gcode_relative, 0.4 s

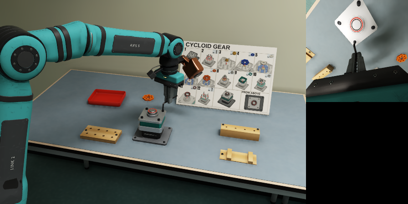R 600 -447 136, 0 0 -100, 52 85 0, 4. Camera -499 -557 749, 86 14 -49, 15 -99 -1

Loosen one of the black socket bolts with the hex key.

G91 G1 X2.6 Y8.3 Z0.9 A0.0 B0.0 C15.2 S0.0
